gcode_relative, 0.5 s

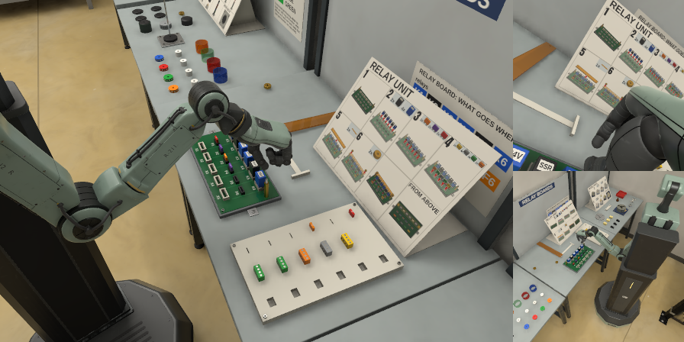R 172 561 101, 3 8 -100, 43 90 8, 5, tips 19 39 148, 21 73 150, 8 52 89, -13 49 79. Base. Camera 718 96 784, -56 43 -71, 61 79 -1

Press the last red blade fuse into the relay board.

G91 G1 X100.1 Y47.3 Z-10.9 A-1.1 B0.2 C0.7 S5.1
